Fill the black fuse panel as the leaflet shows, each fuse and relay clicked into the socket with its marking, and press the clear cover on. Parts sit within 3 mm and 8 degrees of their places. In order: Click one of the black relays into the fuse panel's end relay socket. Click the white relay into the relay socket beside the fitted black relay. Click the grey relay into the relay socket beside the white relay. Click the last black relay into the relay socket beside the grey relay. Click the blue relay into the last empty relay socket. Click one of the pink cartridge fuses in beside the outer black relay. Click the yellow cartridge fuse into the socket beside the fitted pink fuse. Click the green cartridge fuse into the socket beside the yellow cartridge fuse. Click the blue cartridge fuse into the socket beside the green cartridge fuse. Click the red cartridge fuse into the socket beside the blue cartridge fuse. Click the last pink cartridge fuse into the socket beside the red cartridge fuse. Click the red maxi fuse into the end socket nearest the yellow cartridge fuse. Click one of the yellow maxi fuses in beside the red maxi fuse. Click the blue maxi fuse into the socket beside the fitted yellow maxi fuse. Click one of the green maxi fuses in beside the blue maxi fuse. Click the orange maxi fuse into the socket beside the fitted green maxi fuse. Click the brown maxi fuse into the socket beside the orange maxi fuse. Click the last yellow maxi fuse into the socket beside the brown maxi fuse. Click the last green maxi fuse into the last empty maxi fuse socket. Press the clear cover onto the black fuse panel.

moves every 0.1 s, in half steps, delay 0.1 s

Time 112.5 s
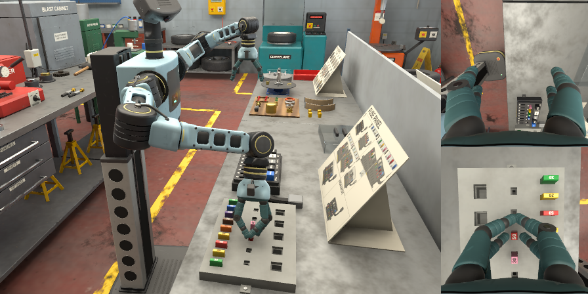C524 R518638430491591458402499519000t519497630i519506632m481516631r481483631e449570440 L528586638500600500598500481112t519566631i519434631m481434631r481566631e476556688

R497506501
hold
hold
hold
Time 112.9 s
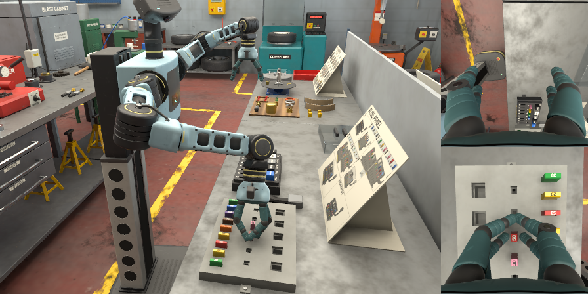C524 R518640430492590458402499519000t519497630i519506632m481516631r481483631e449570440 L528586638500600500598500481112t519566631i519434631m481434631r481566631e476556688

hold
hold
hold
R499498502
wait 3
Rt500499501i500496498m500496500r500505500
Ri500498499
Rm500496500r500505500
Rm500496500r500505500
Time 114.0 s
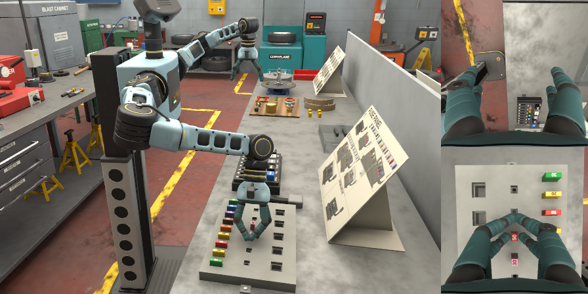C524 R518640430492590458402499519000t519495631i519508632m481514631r481487631e450570440 L528586638500600500598500481112t519566631i519434631m481434631r481566631e476556688

Ri500495498m500499499r500502499
Rt500508496i500485493m500488495r500512495
Rt500518490i500471482m500474486r500526485
Rt500526482i500460468m500463474r500537473
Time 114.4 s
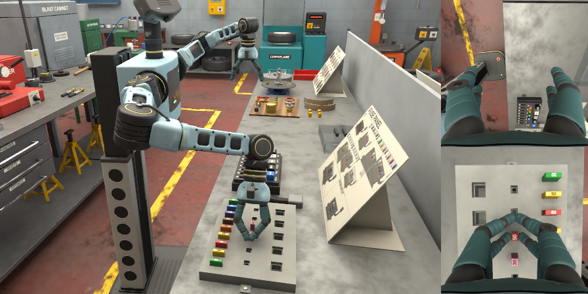C524 R518640430492590458402499519000t519495631i519507632m481513631r481488631e450570440 L528586638500600500598500481112t519566631i519434631m481434631r481566631e476556688

R497488501t500527481i500459465m500461471r500539470
R497470501m500462471r500538471
R499446506
R500428515t500525482
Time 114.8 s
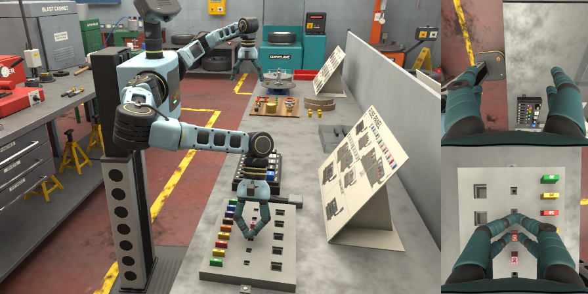C524 R518637430492590458402500519000t519498630i519506632m481511630r481490630e449570440 L528586638500600500598500481112t519566631i519434631m481434631r481566631e476556688

R505424539
R510436572e524478506
R516454600e543472507
R517476618
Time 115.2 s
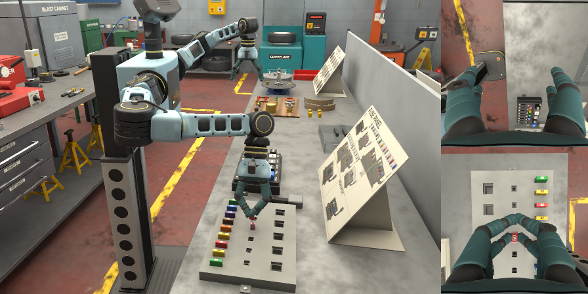C524 R519625438492591458402500518000t519498629i519506632m481511630r481490630e449568440 L528586638500600500598500481112t519566631i519434631m481434631r481566631e476556688

R518490625
R519498628
R519500628
R516500629
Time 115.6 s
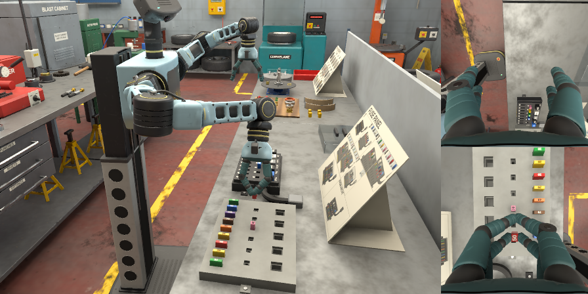C524 R523623459492590457402500518000t519498629i519506632m481511630r481490630e460564443 L528586638500600500598501481112t519566631i519434631m481434631r481566631e476556688

R516500629
R517500632e591478552
R518500630
R518500630
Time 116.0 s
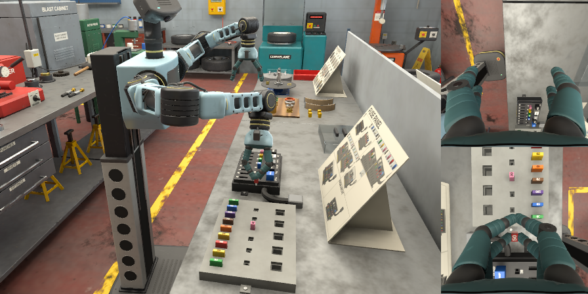C524 R526623481492590457402500518000t519498629i519506632m481511630r481490630e475561450 L528586638500600500598500481112t519566631i519434631m481434631r481566631e476556688

R516502629
R516506629
R515514617
R512524599
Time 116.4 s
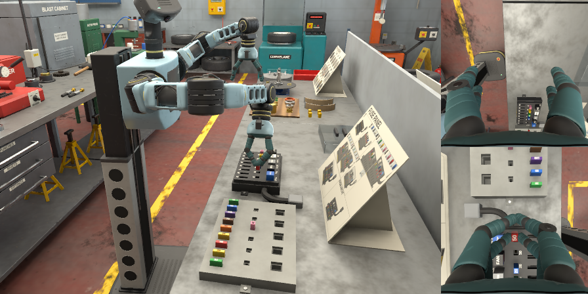C524 R529623502492590457402500519000t519498629i519506632m481511630r481490630e490559462 L528586638500600500598500481112t519566631i519434631m481434631r481566631e476556688

R509532571
R504536541
R499534517
R498526504
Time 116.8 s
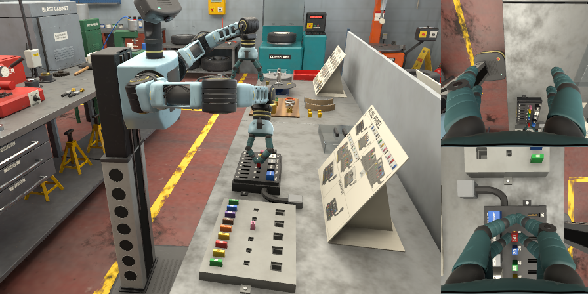C524 R531629514491590457402499519000t519498629i519506632m481511630r481490630e498561472 L528586638500600500598500481112t519566631i519434631m481434631r481566631e476556688

R498518499
R498510499
hold
R498502499
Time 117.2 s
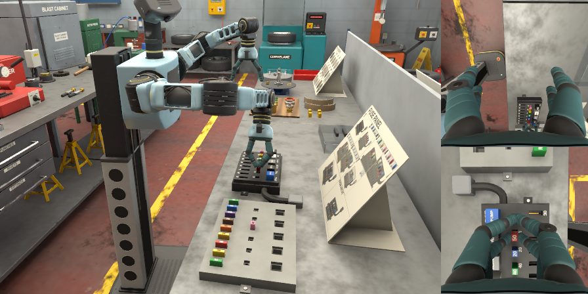C524 R531632514492590458402499519000t519498629i519506632m481511630r481490630e498563473 L528586638500600500598500481112t519566631i519434631m481434631r481566631e476556688

R496502498
hold
hold
hold
hold
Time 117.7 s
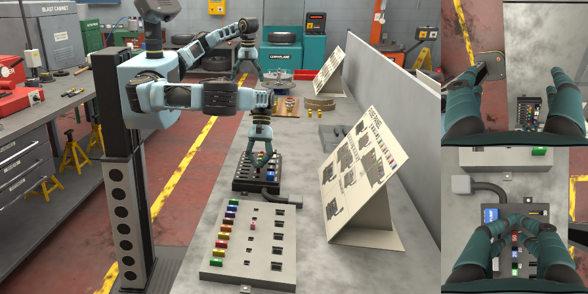C524 R531632514492590458402499519000t519498629i519506632m481511630r481490630e498563473 L528586638500600500598500481112t519566631i519434631m481434631r481566631e476556688

hold
hold
R499500497
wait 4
R496502498
R496504498
R497508497
R499512497
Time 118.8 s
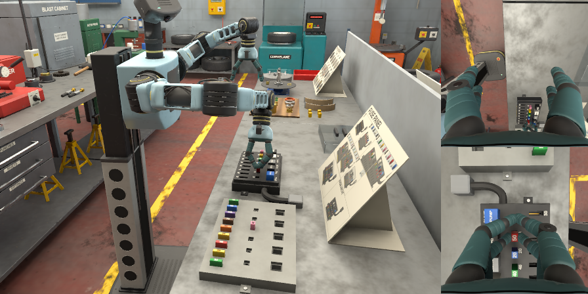C524 R531633514492590458402499519000t519498629i519506632m481511630r481490630e498563473 L528586638500600500598500481112t519566631i519434631m481434631r481566631e476556688

R498516499e504500506
R498518499
R496520498
R497518497
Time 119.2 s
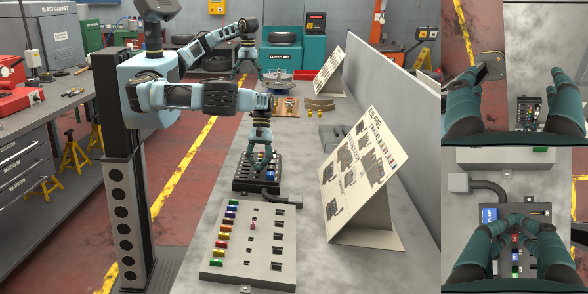C524 R531635514492590458402500519000t519498629i519506632m481511630r481490630e499563473 L528586638500600500598500481112t519566631i519434631m481434631r481566631e476556688

hold
R497504497m500463472
R499498497
hold
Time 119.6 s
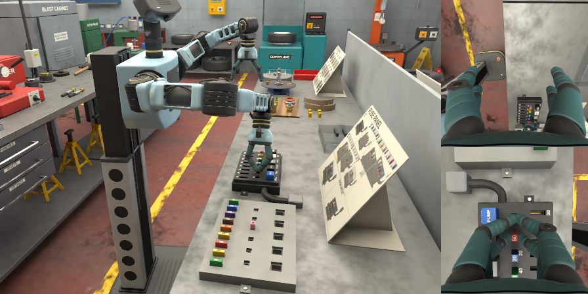C524 R531636514492591458402500519000t519498629i519506632m481511630r481490630e499564473 L528586638500600500598500481112t519566631i519434631m481434631r481566631e476556688

hold
hold
Rt500524485m500478487r500523487
Rm500508499r500492499
Rm500507498r500493498
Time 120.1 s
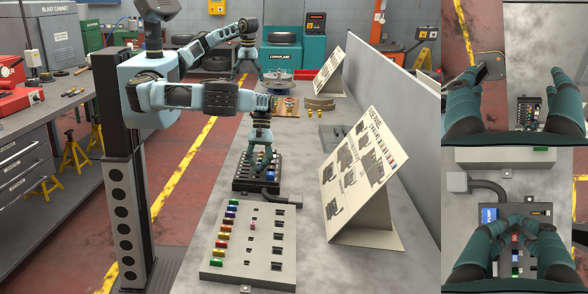C524 R531635514492590458402499519000t519498630i519506632m481511630r481489630e499563473 L528586638500600500598500481112t519566631i519434631m481434631r481566631e476556688

R496498498m500507498r500493498
Rm500506500r500494500
Rm500501502r500498502
Rm500499502r500501503
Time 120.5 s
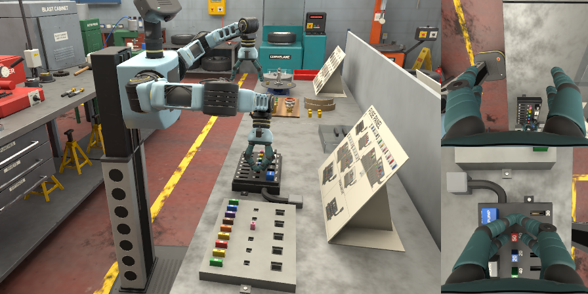C524 R531635514492590458402499519000t519497630i519506632m481519628r481482628e499563473 L528586638500600500598500481112t519566631i519434631m481434631r481566631e476556688

Rr500505502
Rm500498501r500507502
Rr500502501
Rr500498500
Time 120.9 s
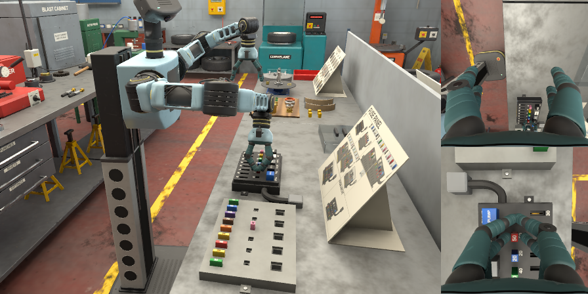C524 R531635514492590458402499519000t519497630i519506632m481517630r481487631e499563473 L528586638500600500598500481112t519566631i519434631m481434631r481566631e476556688

Rr500495499
Rr500497499
hold
R498492499
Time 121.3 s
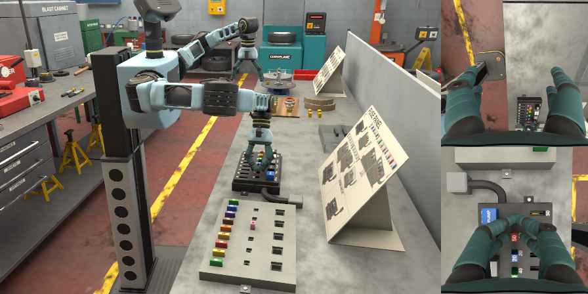C524 R530635514492590458402499519000t519497630i519506632m481517631r481483631e499563473 L528586638500600500598500481112t519566631i519434631m481434631r481566631e476556688

R498476499
R497460486
R492452462
R487460429
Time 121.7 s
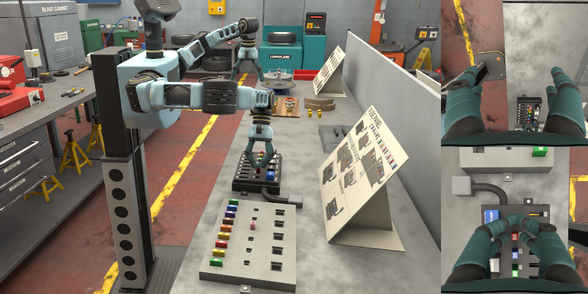C524 R530630512492590458402500518000t519497630i519506632m481517631r481483631e497561471 L529586638500600500598500481112t519566631i519434631m481434631r481566631e476556688

R482476396
R478492373
R476500363
R476504359
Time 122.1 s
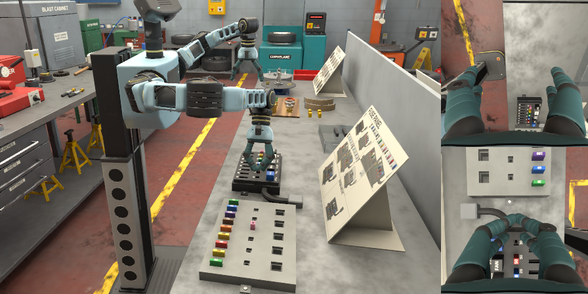C524 R528627495492591459402500518000t519497630i519506632m481517631r481483631e489560461 L528586638500600500598500481112t519566631i519434631m481434631r481566631e476556688

R476506359
R476506359
R476506359
R476508359
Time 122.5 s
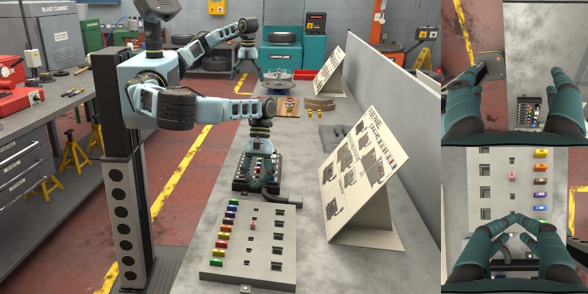C524 R525628472492591459402499519000t519497630i519506632m481517631r481483631e473563448 L528586638500600500598500481112t519566631i519434631m481434631r481566631e476556688

R476512359
R477520372
R479532393
R484538426
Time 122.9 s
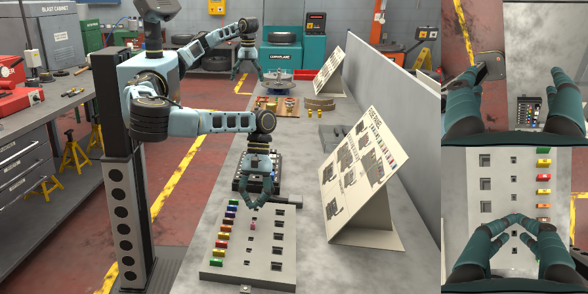C524 R521631449492591459402499519000t519497630i519506632m481517631r481483631e458566442 L528586638500600500598500481112t519566631i519434631m481434631r481566631e476556688

R491542459
R496536483
R497528497e506498501 Le503502499
R498518499
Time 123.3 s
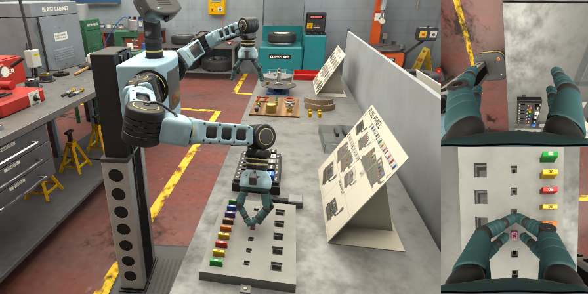C524 R520637441491591459402499519000t519497630i519506632m481517631r481483631e454569441 L528586638500600500598500481112t519566631i519434631m481434631r481566631e476556688

hold
R498504499
hold
hold
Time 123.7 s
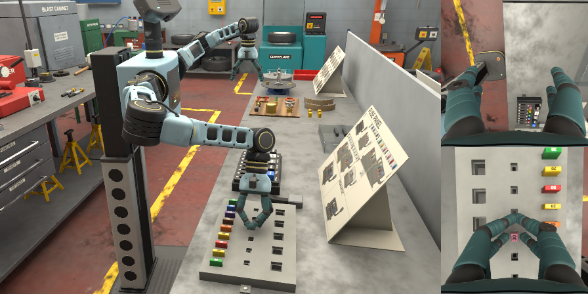C524 R520639441492590458402499519000t519497630i519506632m481517631r481483631e455568441 L528586638500600500598500481112t519566631i519434631m481434631r481566631e476556688

R497500501
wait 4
R499498502
hold
hold
hold
Rt500507497i500474484m500496500r500504500
Rt500499501i500498499
Rt500499501
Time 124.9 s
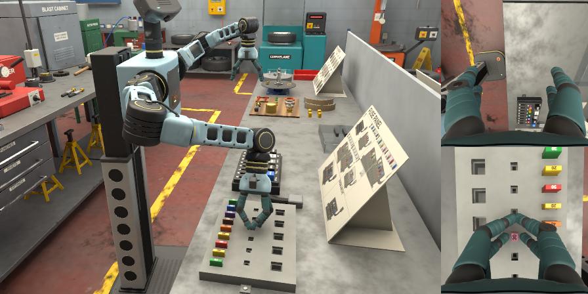C524 R520639441492590458402499519000t519497630i519506632m481516631r481483631e455568441 L528586638500600500598500481112t519566631i519434631m481434631r481566631e476556688

Rm500496500r500504500
hold
Rt500502499m500500501r500500501
Rt500509496i500485493m500489496r500511496
R497500501t500518489i500472482m500475486r500525486
R497490501t500526482i500460468m500463473r500537473
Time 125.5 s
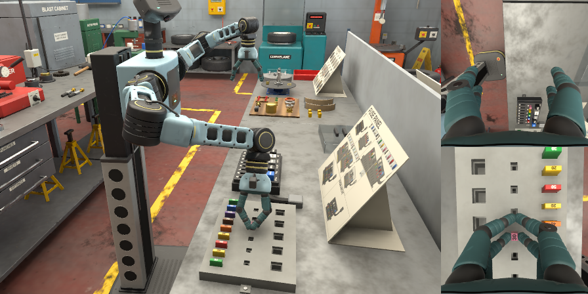C524 R520639441492590458402499519000t519496631i519507632m481512631r481488631e455568441 L528586638500600500598500481112t519566631i519434631m481434631r481566631e476556688

R497470501t500527481i500459465m500462471r500538471
R499446506
R500426515
R504424541
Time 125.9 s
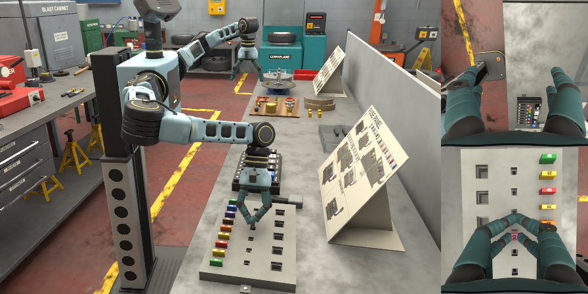C524 R520634442492590458402500518000t519498630i519506632m481510630r481489630e454568441 L528586638500600500598500481112t519566631i519434631m481434631r481566631e476556688

R510436574
R514456604
R517476623e571472522
R516492629e582470531
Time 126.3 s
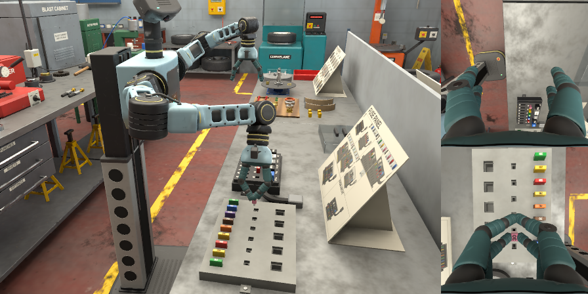C524 R522624454492590458402500518000t519498630i519506632m481510630r481489630e457565442 L528586638500600500598500481112t519566631i519434631m481434631r481566631e476556688

R517498632
R516500631
R517500632
R517502632
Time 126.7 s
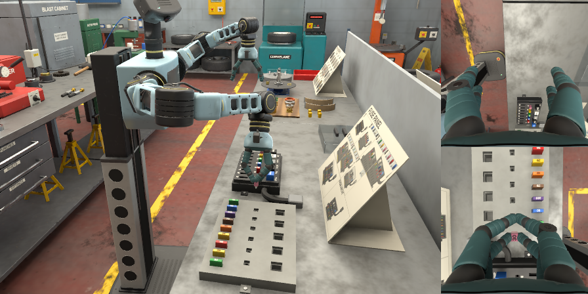C524 R525623476492590457402500519000t519498630i519506632m481510630r481489630e472561448 L528586638500600500598500481112t519566631i519434631m481434631r481566631e476556688

R517506633
R515514622e582492572
R510522602
R506532572
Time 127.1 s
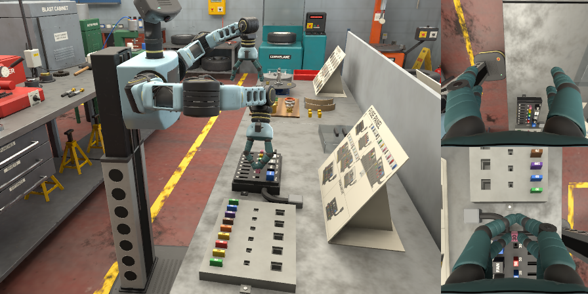C524 R528624498492590457402500519000t519498630i519506632m481510630r481489630e487559459 L528586638500600500598500481112t519566631i519434631m481434631r481566631e476556688

R502538542
R499534517
R498526504
R498516499
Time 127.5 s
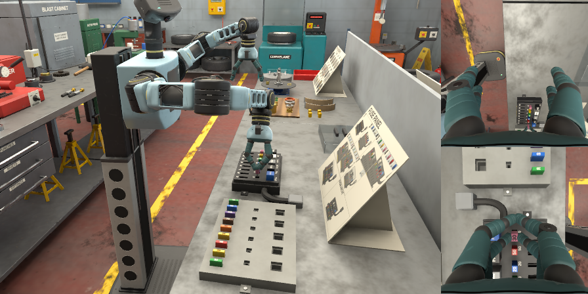C524 R529630505491590458402499519000t519498630i519506632m481510630r481489630e493560466 L528586638500600500598500481112t519566631i519434631m481434631r481566631e476556688

R498510499
hold
R498502499
R498502499
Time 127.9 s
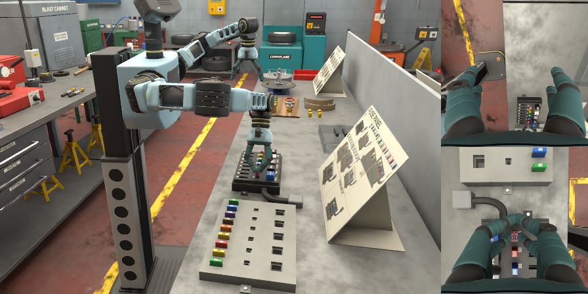C524 R529632505492590458402499519000t519498630i519506632m481510630r481489630e494561466 L528586638500600500598500481112t519566631i519434631m481434631r481566631e476556688

hold
hold
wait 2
R496502498
R496504498
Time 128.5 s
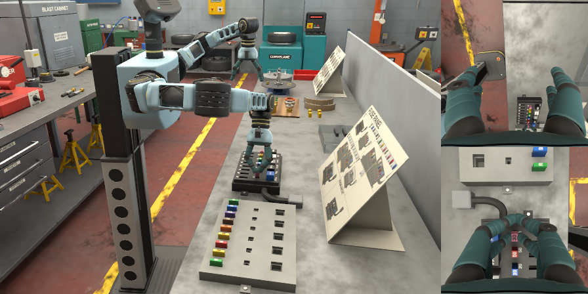C524 R529632505492590458402499519000t519498630i519506632m481510630r481489630e494562466 L528586638500600500598500481112t519566631i519434631m481434631r481566631e476556688

R496506498
R498512499
R498516499
R498518499r500537472
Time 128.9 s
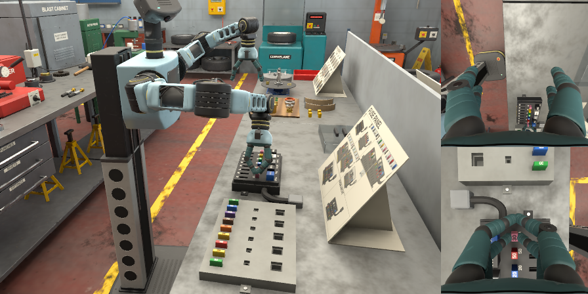C524 R529634505492590458402500519000t519498630i519506632m481510630r481489630e494562466 L528586638500600500598500481112t519566631i519434631m481434631r481566631e476556688

R498520499
R499520497
hold
R497504497
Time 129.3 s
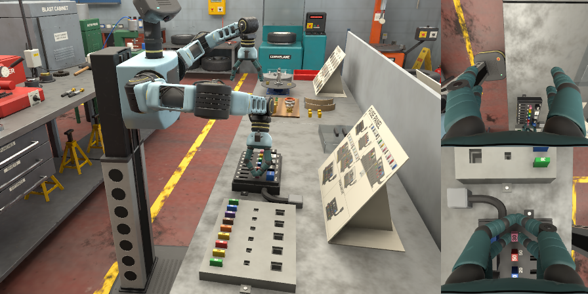C524 R529635505492591458402500519000t519498630i519506632m481510630r481489630e494563466 L528586638500600500598500481112t519566631i519434631m481434631r481566631e476556688

R497498497
hold
R498498499
hold
hold
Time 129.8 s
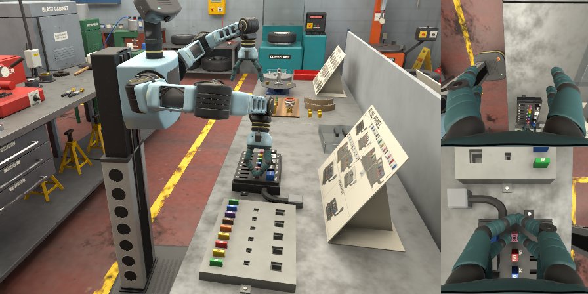C524 R529635505492591458402499519000t519498630i519506632m481510630r481489630e494563466 L529586638500600500598501481112t519566631i519434631m481434631r481566631e476556688

hold
Rt500524484m500479487r500521487
Rm500508499r500492499
Rm500507498r500493498
Rm500507498r500493498
Rm500506500r500494500
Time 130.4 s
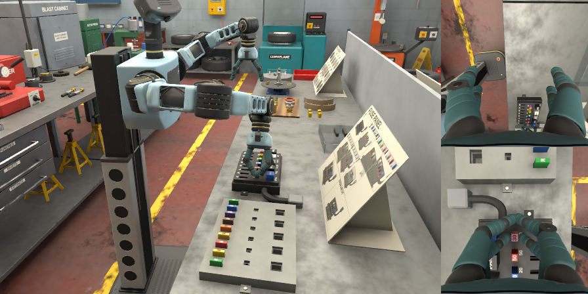C524 R529635505492590458402499519000t519497630i519506632m481516629r481484628e494563466 L528586638500600500598500481112t519566631i519434631m481434631r481566631e476556688

Rm500501502r500499502
hold
Rm500498502r500507502
hold
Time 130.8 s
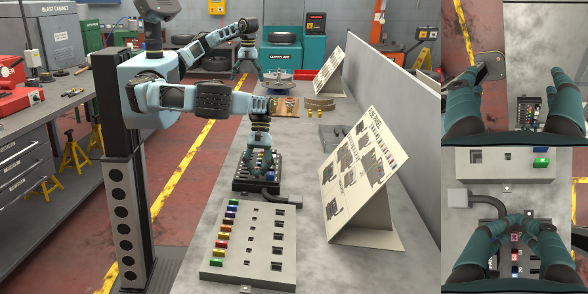C524 R529635505492590458402500519000t519497630i519506632m481518630r481482630e494563466 L528586638500600500598500481112t519566631i519434631m481434631r481566631e476556688

Rr500503501
Rr500498500
Rr500495500
Rr500497500
hold
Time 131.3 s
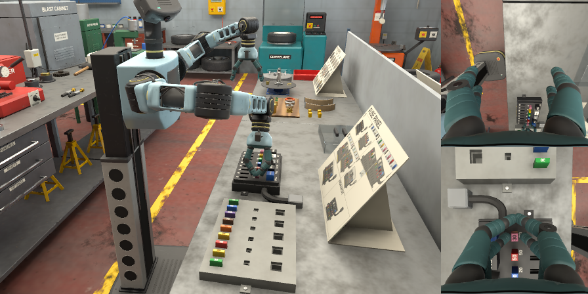C524 R529635505492590458402499519000t519497630i519506632m481517631r481485631e494563466 L528586638500600500598500481112t519566631i519434631m481434631r481566631e476556688

hold
hold
R497500497
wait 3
R498492499
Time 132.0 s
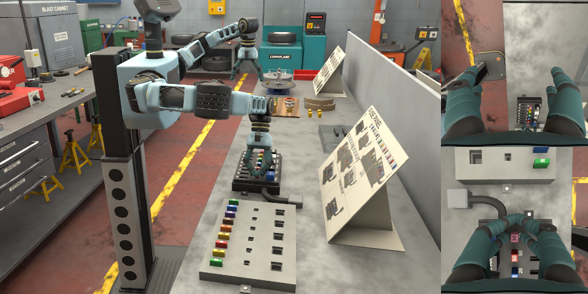C524 R529635505492590458402499519000t519497630i519506632m481517631r481483631e494563466 L528586638500600500598500481112t519566631i519434631m481434631r481566631e476556688

R498484499
R498474499
R498468499
R498468499
